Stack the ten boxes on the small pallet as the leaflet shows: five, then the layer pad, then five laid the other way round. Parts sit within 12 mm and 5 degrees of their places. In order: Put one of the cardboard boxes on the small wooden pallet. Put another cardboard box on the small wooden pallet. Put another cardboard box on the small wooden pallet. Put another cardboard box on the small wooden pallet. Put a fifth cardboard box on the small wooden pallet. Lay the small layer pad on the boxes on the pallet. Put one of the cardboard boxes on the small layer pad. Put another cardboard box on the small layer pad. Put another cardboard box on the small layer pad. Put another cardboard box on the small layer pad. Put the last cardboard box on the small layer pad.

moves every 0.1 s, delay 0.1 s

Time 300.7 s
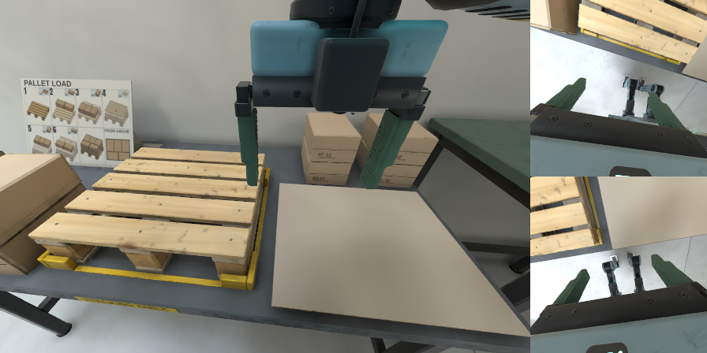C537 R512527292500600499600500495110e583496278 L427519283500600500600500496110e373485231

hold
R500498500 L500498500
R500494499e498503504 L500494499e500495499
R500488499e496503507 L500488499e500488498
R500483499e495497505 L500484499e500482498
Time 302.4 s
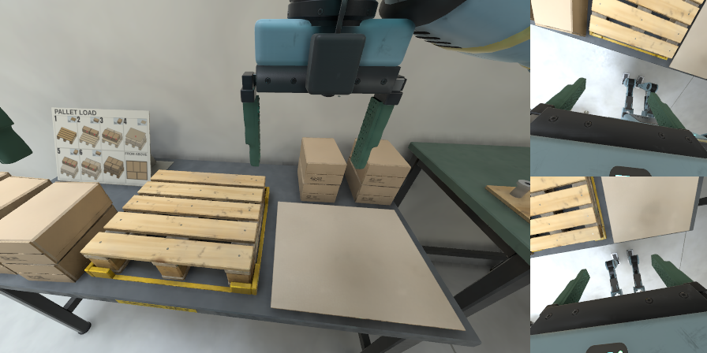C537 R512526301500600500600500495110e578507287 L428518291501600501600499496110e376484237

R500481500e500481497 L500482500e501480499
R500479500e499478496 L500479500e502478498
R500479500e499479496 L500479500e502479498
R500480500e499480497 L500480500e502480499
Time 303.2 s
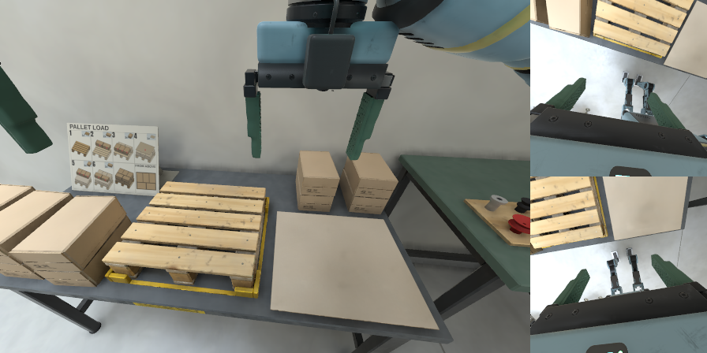C537 R512527306500600500600500495110e578508289 L428519296501600501600500496110e378484241

R500487500e501483497 L500487501e500480499
R500492501499500500500e501489498 L500492501499500500500e500487500
R500498501
hold
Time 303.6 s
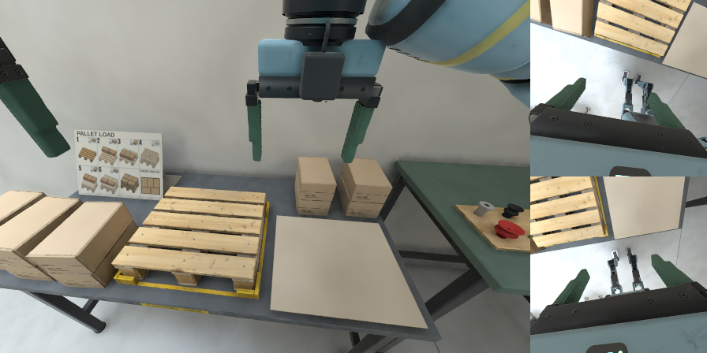C537 R512530308500600499600500495110e578509290 L428522299501600500600499496110e378485243

hold
hold
hold
hold
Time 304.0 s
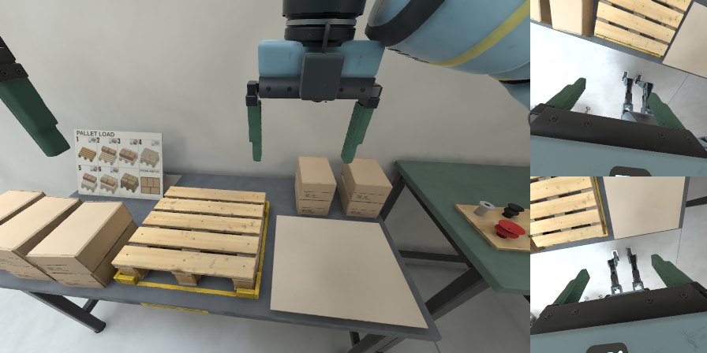C537 R512529308500600499600500495110e578509290 L428521299501600500600499496110e378485243

hold
R498500499499501501500
R496500497498502503500
R494501495496503504500
R492502493495504506500e504502500
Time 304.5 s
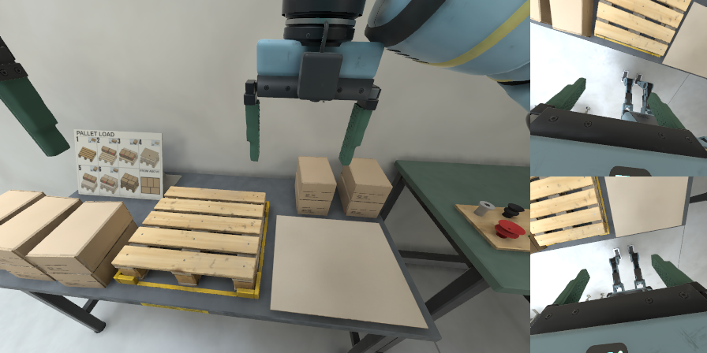C537 R511530307497600497600502493110e578510290 L428521299501600500600499496110e378485243

R489502491494505507500e504502500
R487501490492506508500e502503501
R485500488490507510500e504505501
R484499486488508511500e505505501
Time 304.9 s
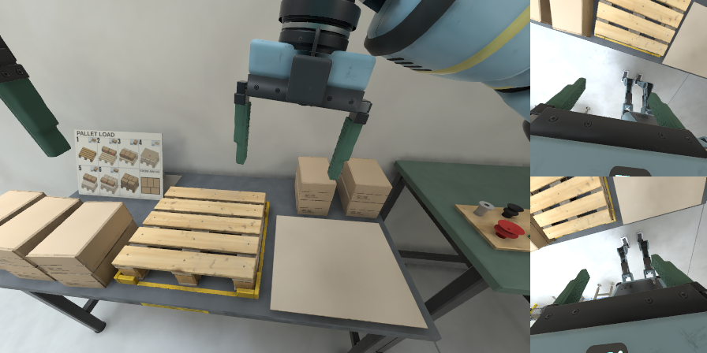C537 R506531303486598487598512484110e579511291 L428522299501600500600499496110e378485243

R482497484486510511500e505506501
R481494483483511511500e505507501
R480490481481512512500e505509502
R479485481478514512500e508510501
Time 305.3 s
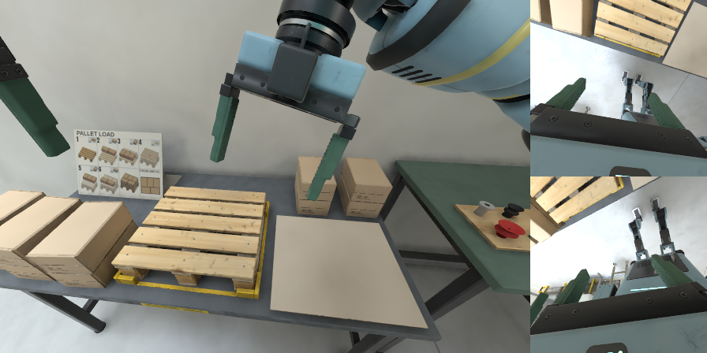C537 R497528295463587467589523462110e582515291 L428521299501600500600499496110e378485243

R479482481475515512500e507508501 L500500500
R480478483472516511500e508510501
R481472485469516510500e507510501
R483467488466517509500e508512501
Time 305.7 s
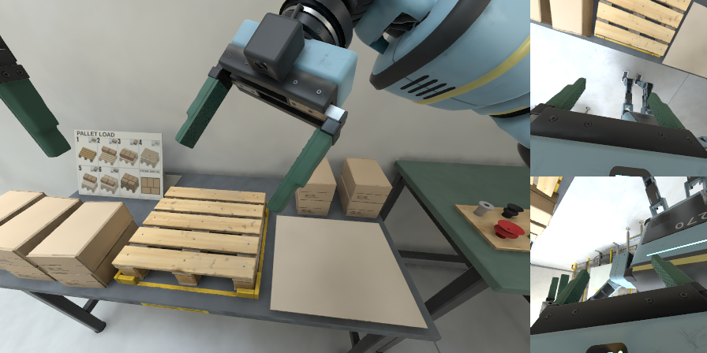C537 R488518287440561447573514433110e585519292 L428522299501600500600499496110e378485243

R485462494462517508500e508512501
R488458500459516507500e509511500
R491457507456515506500e509514500
R494457515452514504500e509516501
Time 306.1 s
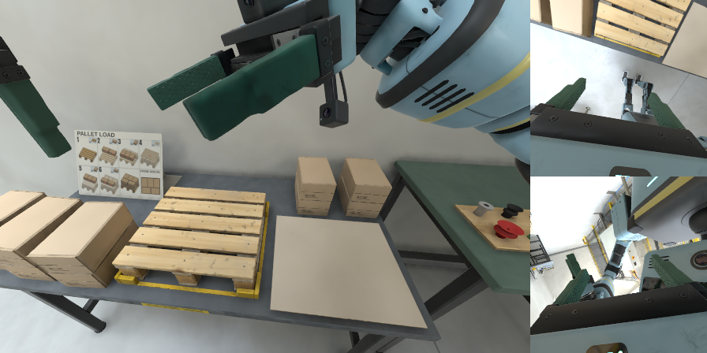C537 R482503286423524440556480420110e588522292 L428522299501600500600499496110e378485243

R497457523449513503500e509515500
R501459532447511503500e510514499
R505464541444509503500e509513499
R508473550442507502500
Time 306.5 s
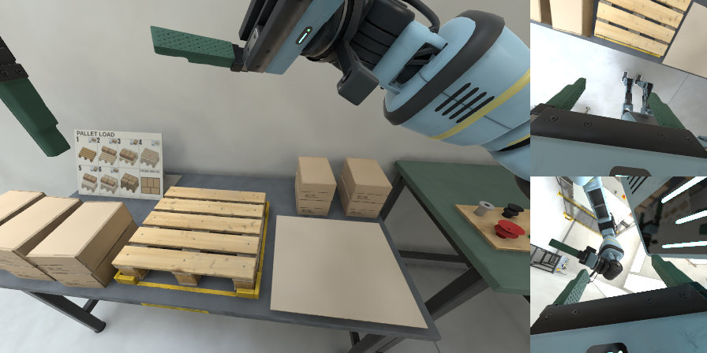C537 R482484298413477456545427449110e592528292 L428521299501600500600499496110e378485243

R511482557440505502500
R513493562438502503500
R515504564437501504500
R516517564437500504500
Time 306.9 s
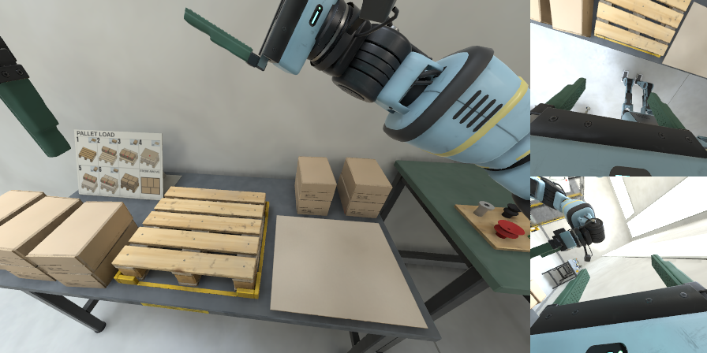C537 R488478327413450503548420536110e597536290 L428522299501600500600499496110e378485243

R516530560436499505500
R517542556435498506500
R516553548435498507500
R515562539436498507500
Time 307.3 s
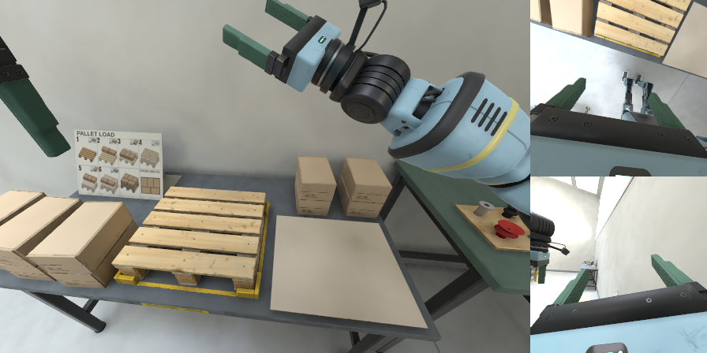C537 R494493349416463540549479584110e600540289 L428522299501600500600499496110e378485243

R513569526437499507500
R512573514437500507500
R510574501438500506500
R511572490440500504500
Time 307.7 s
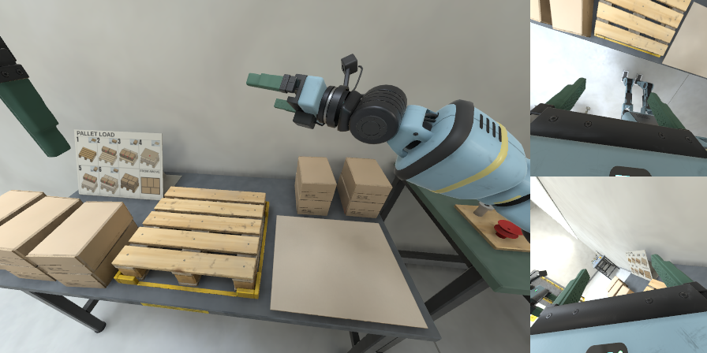C537 R500524359417503556545564563110e604546287 L428522299501600500600499496110e378485243

R511567480445501501500
R511559475453501496500
R512550474463500491500
R514542477473499486500e500500500
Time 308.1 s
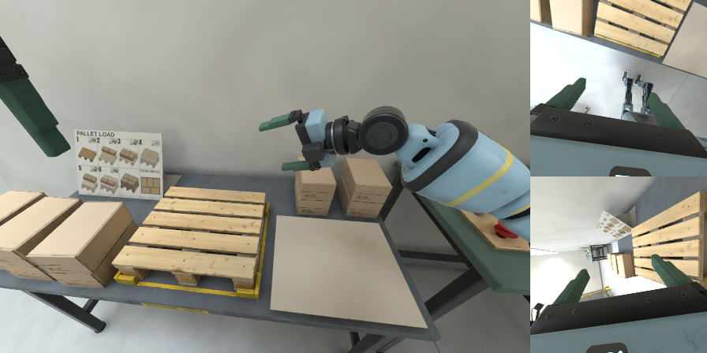C537 R505552350418543539546589498110e608551284 L428522299501600500600499496110e378485243

R517533481483497482500e499499501
R520527486490495480500e498496502
R522521490495494479500e495494504
R524517493497494479500e495492504
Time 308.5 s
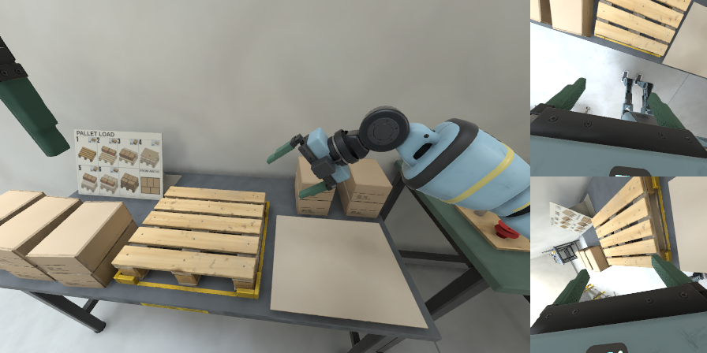C537 R514567341435573521571568482110e607549285 L428521299501600500600499496110e378485243

R526514495498494479500e495491504
R526511495498494480500e495492504
R526508495498494482500e496492503
R525506495498494483500e497493502
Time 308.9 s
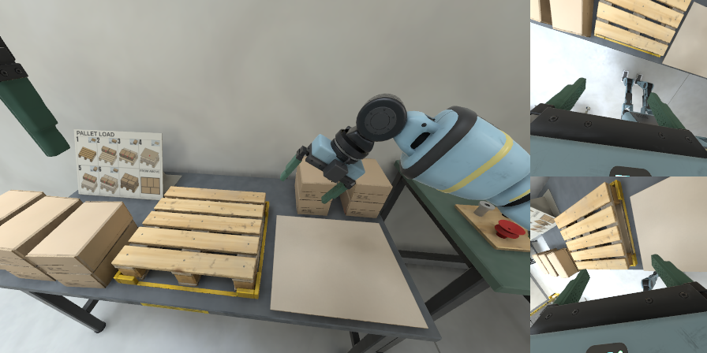C537 R525572339458590513589544488110e606546286 L428521299501600500600499496110e378485243

R524503495497495484500e495493503
R522501495497496485500e495494503
R521500496497496486500e495496503
R520499495497496488500
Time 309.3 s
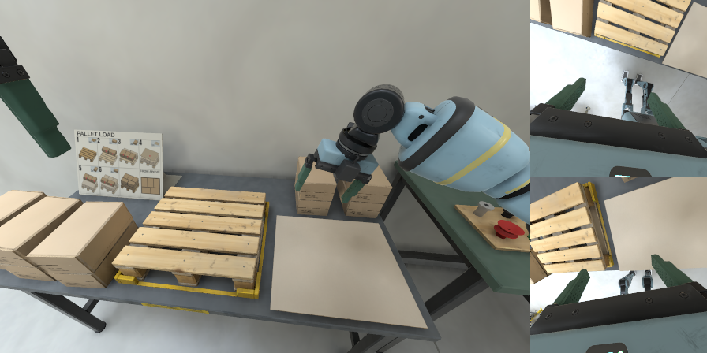C537 R534573337476597508597524493110e604544287 L428522299501600500600499496110e378485243

R518498496497497489500
R516497496498498490500
R513498496498498492500e497498502
R511497497498498493500e498500501
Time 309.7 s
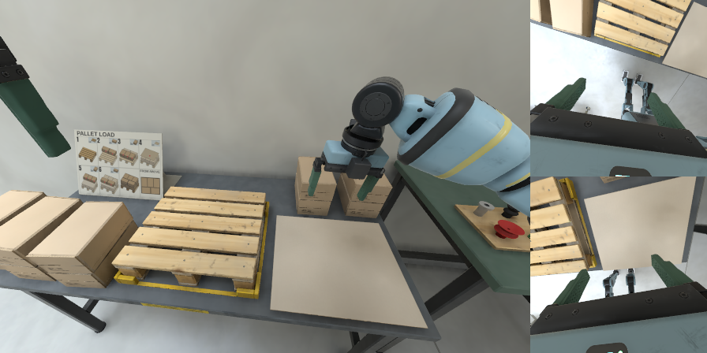C537 R542572335492600503600508497110e603541287 L428522299501600500600499496110e378485243

R509498498498498495500e498499501
R507498498498499496500e498499501
R505499498499500497500
R503500499500500498500
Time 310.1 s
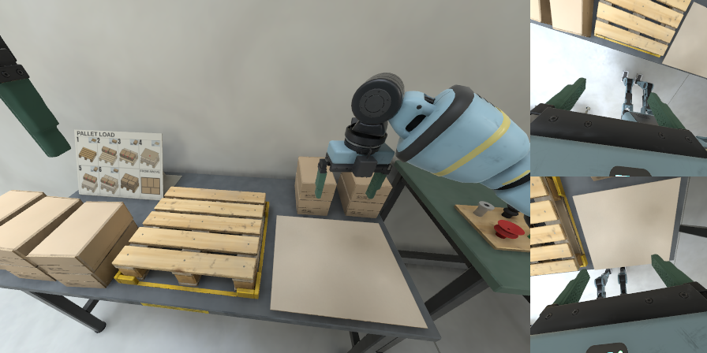C537 R546571334499600500600501499110e602541288 L428522299501600500600499496110e378485243

hold
R500500500
hold
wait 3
L502500499500498498500
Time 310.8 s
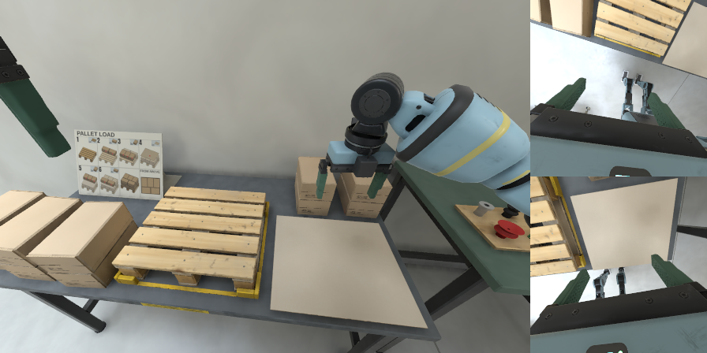C537 R546571334500600500600500499110e602541288 L428522299501600500600499496110e378485243

L503501498499497496500
L505501497499496494500
L507501496498494492500
L508500495498492490500
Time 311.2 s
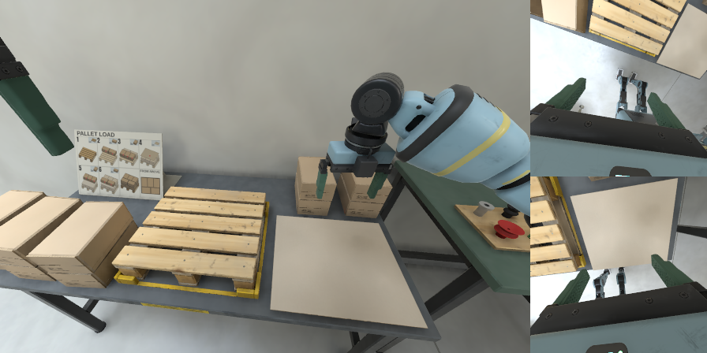C537 R546571334500600500600500499110e602541288 L430522298509600498600491502110e376487242

L510500494497490488500
L512499493496489487500e493506492
L514497493495488485500e493506491
L516494492494486483500e490510492
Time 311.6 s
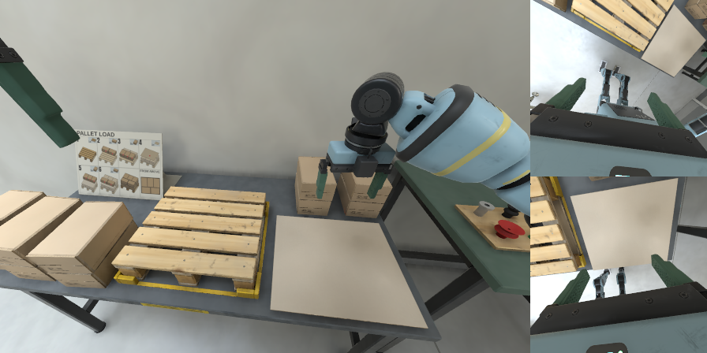C537 R546571334500600500600500499110e602541288 L436521295530595496594472520110e373489239

L517492492492485481500e488512493
L517489492490484479500e488513492
L518486492487483477500e487515491
L518481492485483476500e487517492
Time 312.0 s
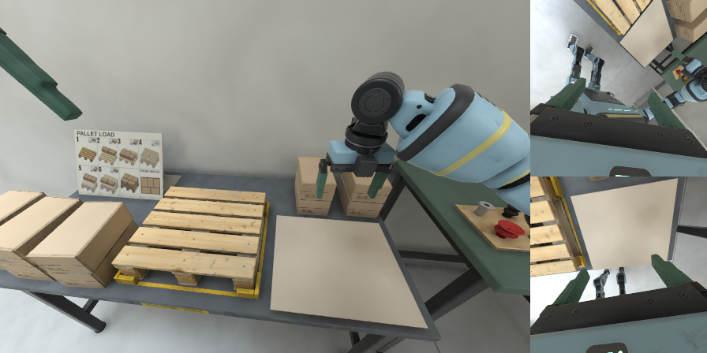C537 R546571334500600500600500499110e602541288 L442517291555583494577453544110e369494236

L516476493482482475500e487519492
L514472493479482473500e486521492
L512468494476483472500e486522492
L508464496472484471500e487523493
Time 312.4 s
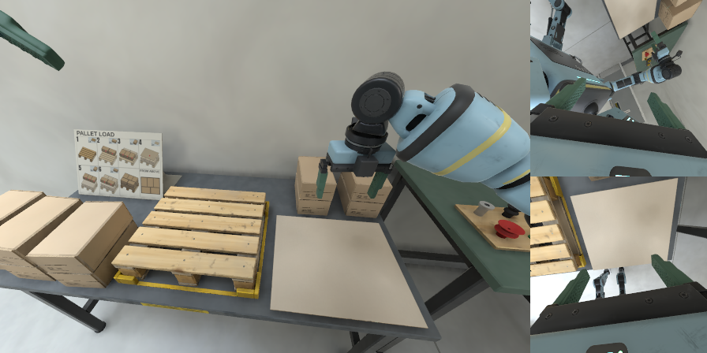C537 R546571334500600500600500499110e602541288 L449506288584553492540448576110e363502233

L502462499469486470500e488525494
L497459501466489469500
L491458504462492469500
L485459507459495468500
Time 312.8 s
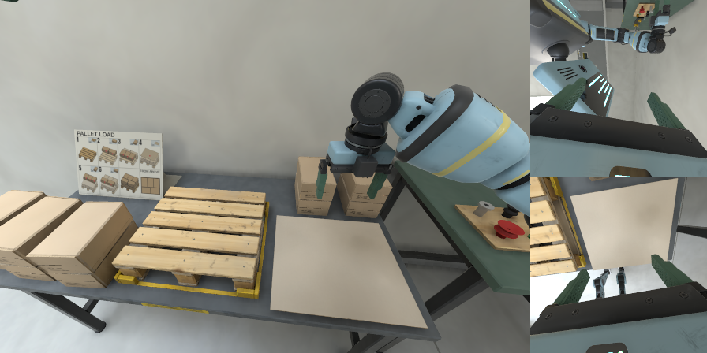C537 R546571334500600500600500499110e602541288 L449486289600501497503492600110e357516230

L478461511457499467500e491531498
L473465515454503466500e493531499
L470471519453507466500e494533501
L467479523452512466500e495534503
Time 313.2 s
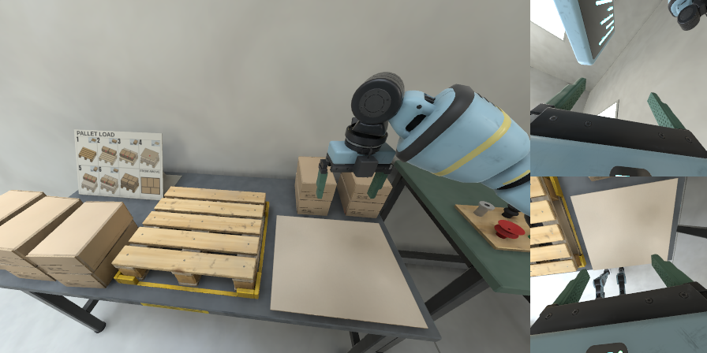C537 R546571334500600500600500499110e602541288 L439472294591459508514548587110e354525229

L466487526451517466500
L469496530450521466500
L473507535449525466500e501534510
L481516537450529466500e503533513
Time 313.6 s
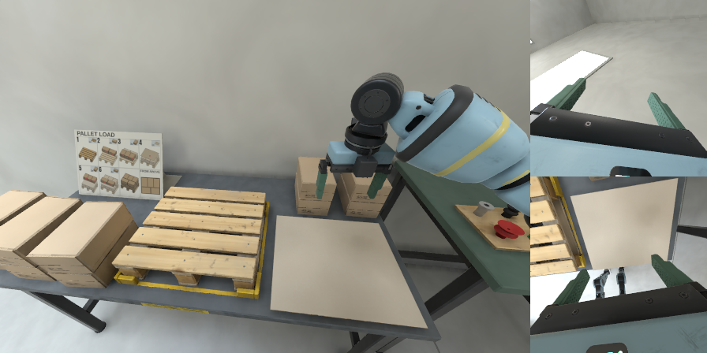C537 R546571334500600500600500499110e602541288 L424469308564431534569571514110e353544232

L491525537450531467500e505536516
L504534538450533470500e508534520
L518543537450534473500e511532524
L533546533451533478500e513527528
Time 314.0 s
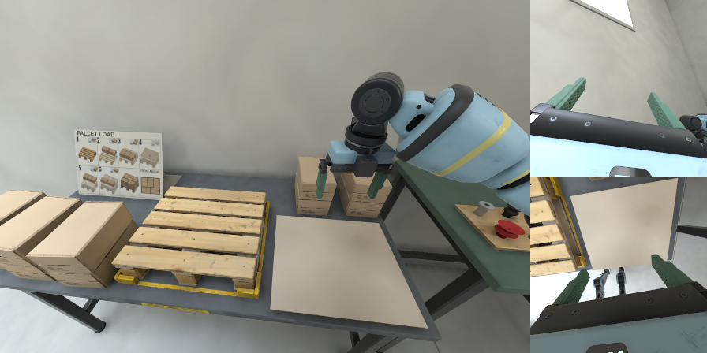C537 R546571334500600500600500499110e602541288 L425483325556439557577513438110e356558241

L546550527453531485500e514521530
L554550520457528492500e515514531
L558549512461524498500e516507532
L558547505465520503500e516502531
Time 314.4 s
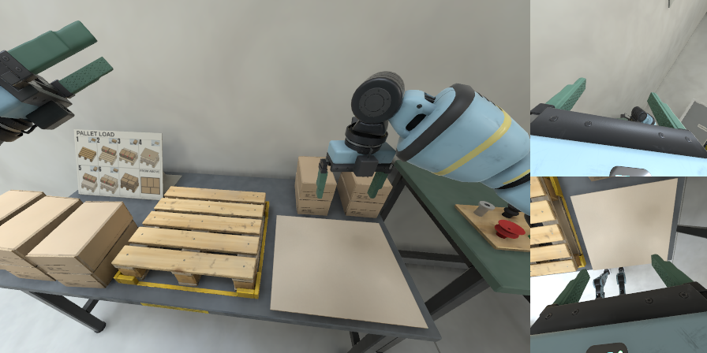C537 R546571334500600500600500499110e602541288 L445502333572466561546459422110e361565252

L557547498468518507500e517499531
L555546492470517511500e517495531
R500500500 L551545487471515514500e517491531
L545544482473512516500e517487529
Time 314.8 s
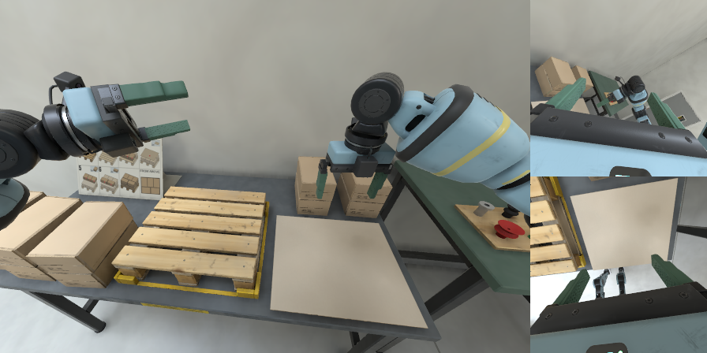C537 R546571334500600500600500499110e602541288 L472525330590508543534426443110e371564269

L539543478475510518500e518486527
L533541476477509519500e519484526
L525540475479507521500e518481524
L518539475481505522500e518480522
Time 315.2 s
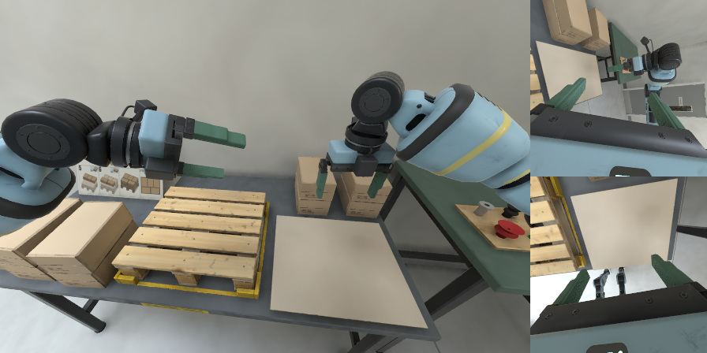C537 R546571334500600500600500499110e602541288 L487544320586546522551421465110e379557280

L511535477483503523500e518479520
L505532479485502523500e518478518
L500529480488500524500e517477516
L495526482490499523500e516478513
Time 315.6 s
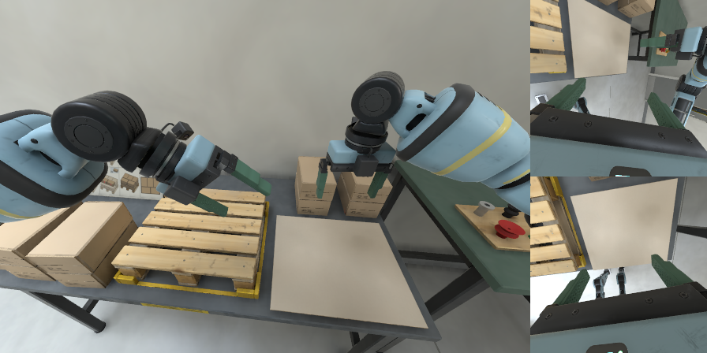C537 R546571334500600500600500499110e602541288 L490557311568573507573435479110e385550286

L491522486492498522500e515479511
L488519489494497522500e514480510
L486515490496496520500e514481508
L486511492497496519500e513482507
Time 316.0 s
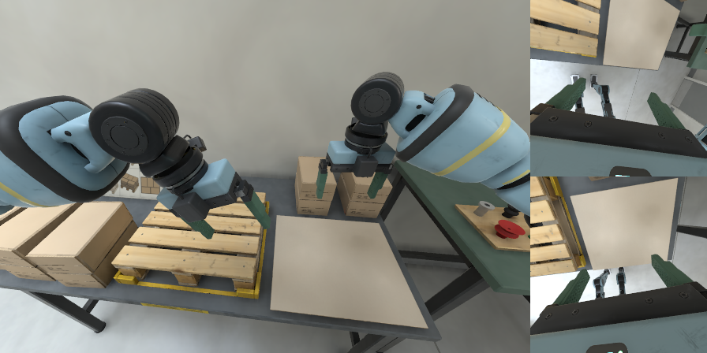C537 R546571334500600500600500499110e602541288 L486567305539592500591461488110e391541291

L486509494498496517500e510483505
L486507496499496515500e511484504
L487504497499497514500e508485503
L488503498500497512500
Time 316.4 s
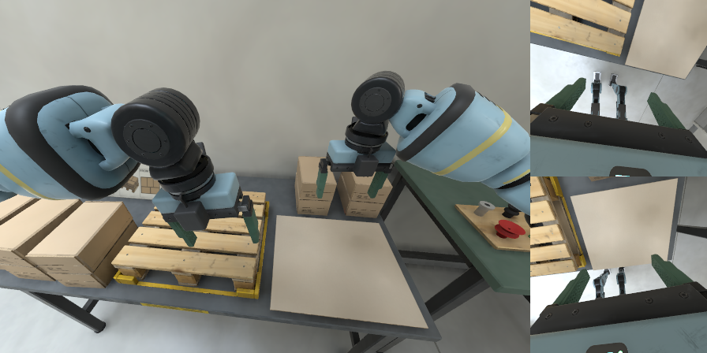C537 R546571334500600500600500499110e602541288 L479570303515599499599485495110e396533294

L490502499500497509500
L492502499500498507500
L495501499500499505500
L497500499500499503500
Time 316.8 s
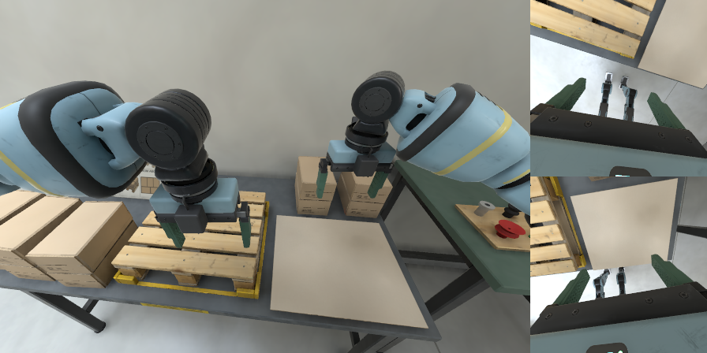C537 R546571334500600500600500499110e602541288 L475571302501600500600499498110e399529295

hold
hold
hold
B505499499
B514498498
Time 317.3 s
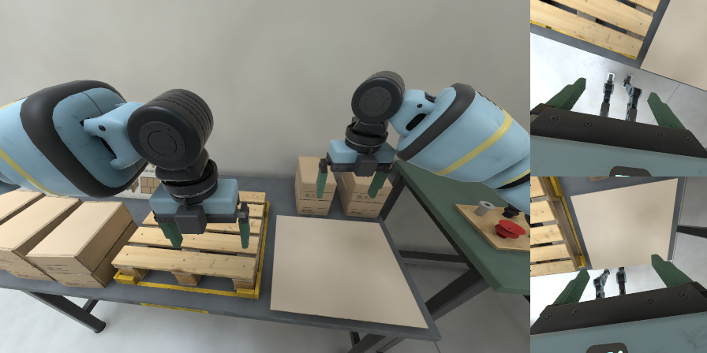C537 R546571334500600500600500499110e602541288 L475571302500600500600500499110e399529295

B526497497
L500502504500500501500 B537495496
B547494495
B554493495
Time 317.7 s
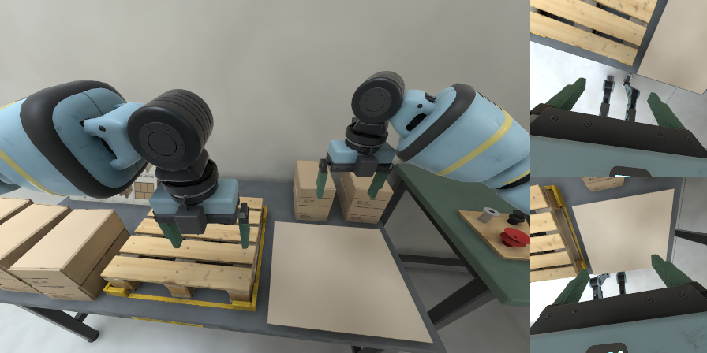C537 R546571334500600501600500499110e603541288 L475571302500600500600500499110e399529295

B559492494
L500500501 B562492493
B563492493
B562492493
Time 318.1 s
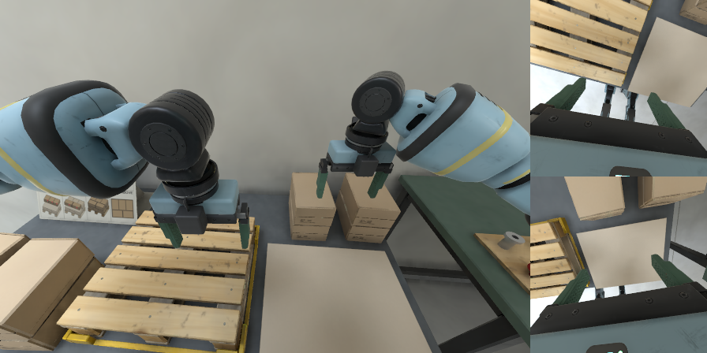C537 R546571334500600500600500499110e602541288 L475571302500600500600500499110e399529295

B558492493
B552493494
B544494495
B535495496
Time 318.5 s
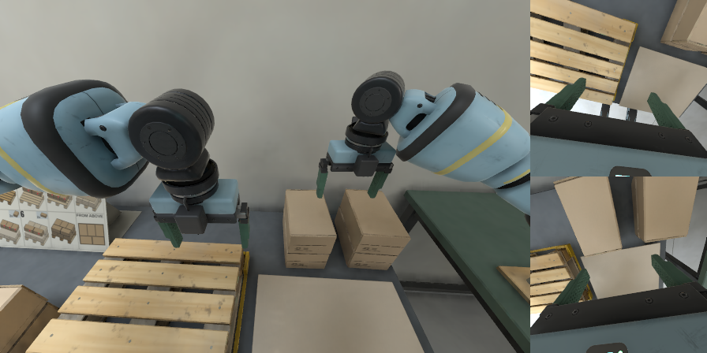C537 R546571334500600500600500499110e603541289 L474571302500600500600500499110e400529297

B524497498
B513499499
hold
hold
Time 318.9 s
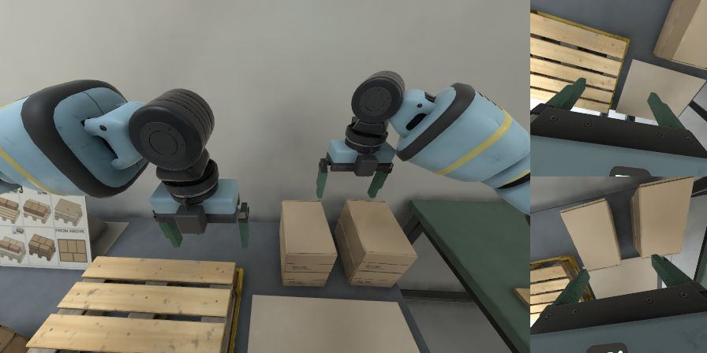C537 R546571334500600500600500499110e602541287 L474571302500600500600500499110e399529294

hold
hold
hold
hold
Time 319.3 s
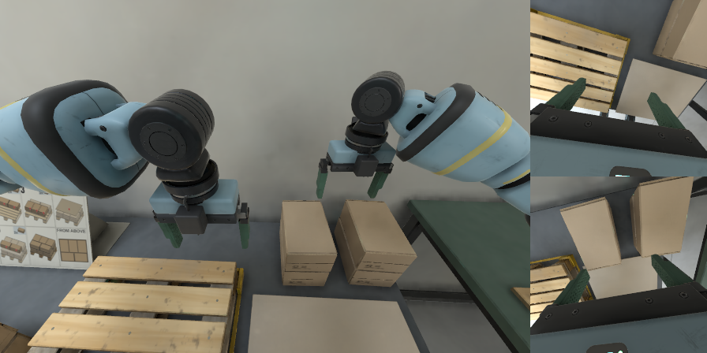C537 R546571334500600500600500499110e602541288 L475571302500600500600500499110e399529295

hold
R498505509500500500463e496496502 L509505497500500500463
R495511520500500500460e490491505 L519512495500500500460
R492517528e484489508 L529518494
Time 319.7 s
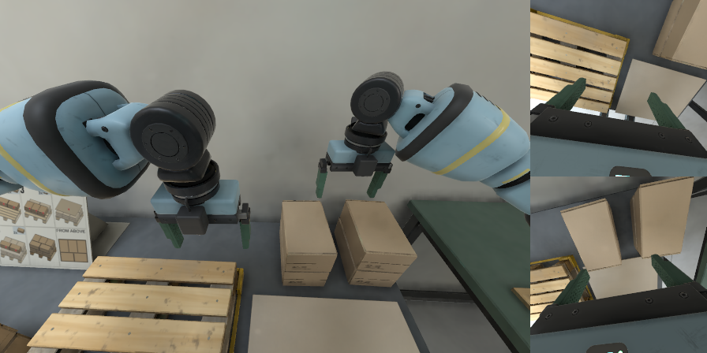C537 R546572335500600500600500499105e602540288 L476572302500600500600500499110e401529296

R490521533e477495511 L537521494
R489522533e473503512 L540522495500501500500
R488522530 L541522498
R486523526 L541523501
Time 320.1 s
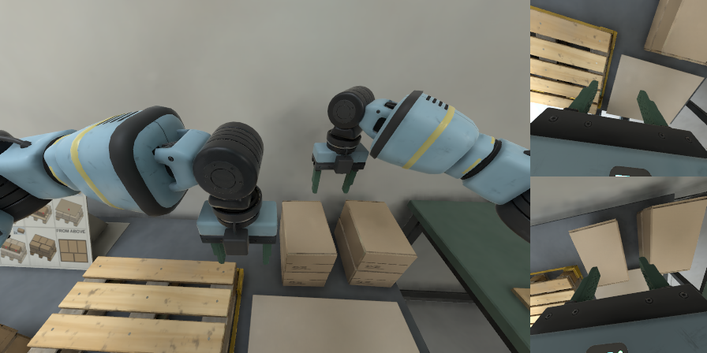C537 R542580349500600500600500498070e592538293 L491580299499600500600501498070e415532301

R485522523 L542521504
R486521520 L541521507
R486521517 L540521511
R487521514500500500500 L539521513
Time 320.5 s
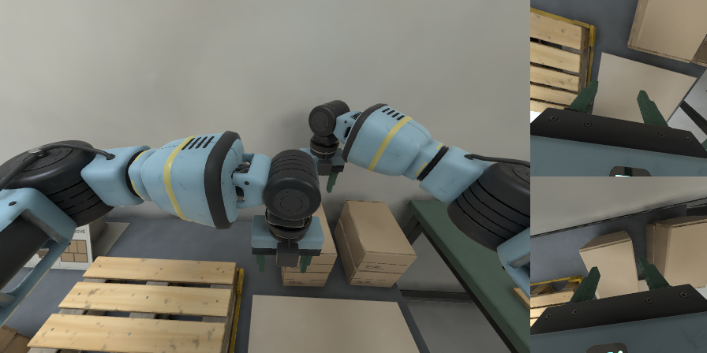C537 R536590359500600500600500498070e579542297 L509590301499600500600501498070e433538304

R487521512 L538520515e537508498
R490518509 L531517514
R493513505 L523512512
R496505503 L512506507
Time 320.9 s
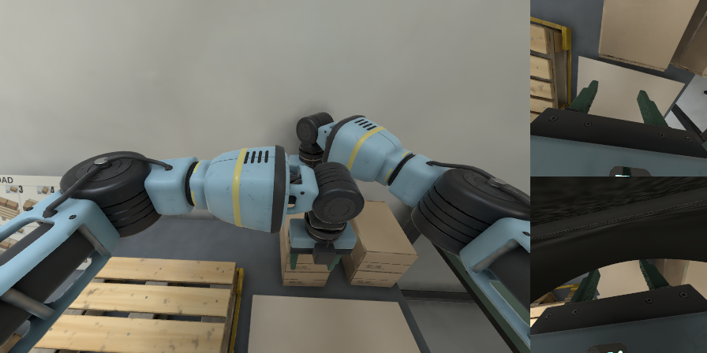C537 R531598364500600499600500498070e569545298 L525598306499600499600501498070e449541303

L504502502
hold
L500500500501500500500
hold
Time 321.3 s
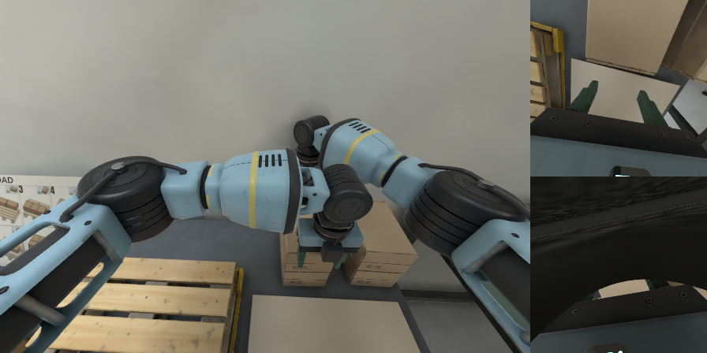C537 R530599365500600500600500499070e567546298 L529600308499600500600501498070e452542302

R500500500501500500500
R500501502505500500500e510498499 L499500500
R500503504509500500500 L499501500
R500503507514500500500 L499502500
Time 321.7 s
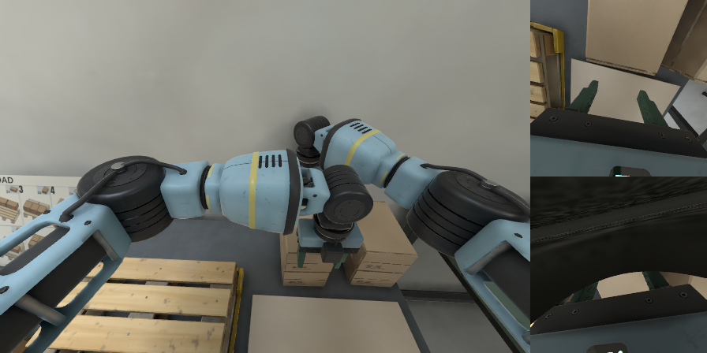C537 R530600366500600503600500498070e569546298 L529600308499600501600501498070e452542302

R500505508517500500500 L499504500
R500506507517500500500 L500505500
R499509506514500500500 L500507500
R499514503509500500500 L499511500
